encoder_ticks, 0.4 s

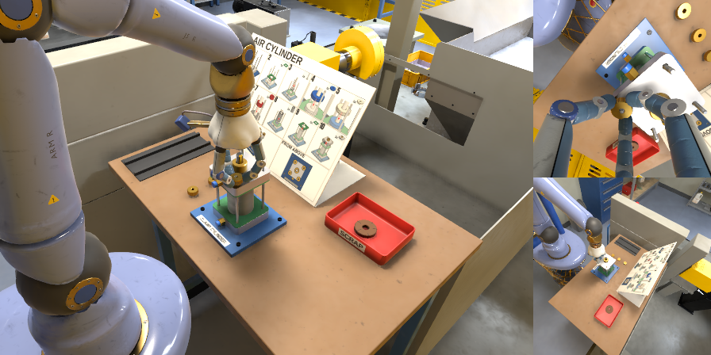R joints -1 0 5 121 0 59 -4, 394 31 163, 0 0 -100, 99 16 0, 19, tips 0 -17 145, 16 4 145, -13 13 145. Torso joints 503. Base. Camera 1 -407 646, 57 52 -64, 69 -72 3
2039,2053,2101,3420,2044,2719,2006,19,0,-17,145,16,4,145,-13,13,145,503,0,0,2048

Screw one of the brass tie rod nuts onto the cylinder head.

2039,2051,2100,3419,2045,2721,2009,5,0,-12,143,6,3,141,-8,5,141,503,0,0,2048
